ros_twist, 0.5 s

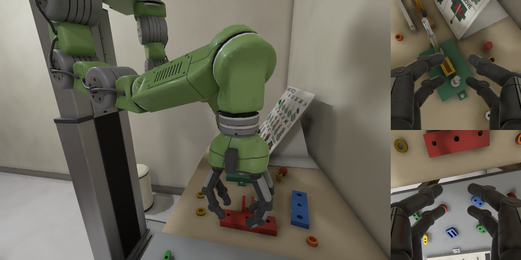R 492 -318 109, 0 2 -100, 99 -15 -1, 33, tips 18 -25 147, 18 24 147, -18 25 147, -18 -25 147. L 489 -23 133, 31 56 -77, 88 -48 0, 31, tips 19 24 147, 18 -23 147, -18 -24 147, -18 23 147. Base. Camera 513 -601 345, -30 91 -28, 95 29 -6

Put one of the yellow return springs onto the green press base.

right_twist: {linear: {x: 0.080, y: 0.210, z: -0.019}, angular: {x: 0.43, y: -0.08, z: 0.00}}
right_gripper: {position: 0.035}
right_thumb: {thumb_x: 0.000, thumb_y: 0.000, thumb_z: 0.000}
right_index: {index_x: 0.000, index_y: 0.000, index_z: 0.000}
right_middle: {middle_x: 0.000, middle_y: 0.000, middle_z: 0.000}
right_ring: {ring_x: 0.000, ring_y: 0.000, ring_z: 0.000}
left_twist: {linear: {x: -0.071, y: 0.124, z: 0.071}, angular: {x: -0.01, y: 0.00, z: 0.23}}
left_gripper: {position: 0.035}
left_thumb: {thumb_x: 0.000, thumb_y: 0.004, thumb_z: 0.000}
left_index: {index_x: 0.000, index_y: -0.003, index_z: -0.001}
left_middle: {middle_x: 0.000, middle_y: -0.004, middle_z: 0.000}
left_ring: {ring_x: 0.000, ring_y: 0.003, ring_z: 0.000}
cmd_vel: {linear: {x: 0.000, y: 0.000}, angular: {z: 0.000}}
